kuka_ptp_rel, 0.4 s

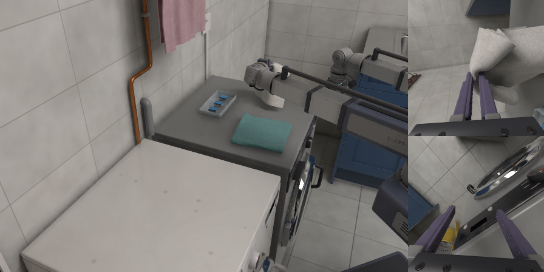R joints -16 100 130 0 -90 16, 656 3 864, 0 0 -100, 0 100 0, 80. L joints 23 98 124 76 -67 6, 791 249 1049, 70 -68 -22, -16 15 -98, 10. Torso joints 613. Camera -420 966 1633, 78 -27 -56, -34 -94 -1

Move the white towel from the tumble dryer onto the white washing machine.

L: PTP_REL {A1 9.39, A2 -14.9, A3 -15.5, A4 9.05, A5 -9.46, A6 -4.04}
L: GRIP(5.6)
